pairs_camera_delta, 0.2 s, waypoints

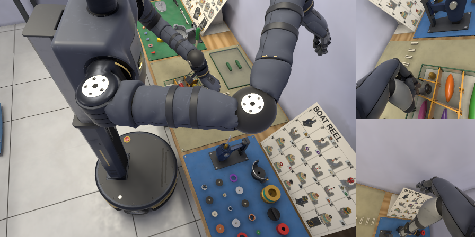R 349 -214 710, -3 53 85, 100 1 2, 96, tips 15 -12 123, 21 106 124, 4 106 125, -13 107 122, -28 104 102. L 138 -92 1153, -12 54 84, -90 -42 14, 0, tips 21 -44 80, 17 -48 125, 6 -43 75, -10 -40 67, -22 -39 60. Base. Camera 1764, 3 -53 -85

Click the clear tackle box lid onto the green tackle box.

R: position x=+0 y=+0 z=+0 thumb thumb_x=+0 thumb_y=+0 thumb_z=+0 | L: position x=+8 y=+7 z=+3 rotation rx=-2.3 ry=+5.0 rz=-15.5 thumb thumb_x=+0 thumb_y=+0 thumb_z=+0 index index_x=+0 index_y=+0 index_z=+0 middle middle_x=+0 middle_y=+0 middle_z=+0 ring ring_x=+0 ring_y=+0 ring_z=+0 little little_x=+0 little_y=+0 little_z=+0 | base forward=+0 left=+0 turn_left=+0.0
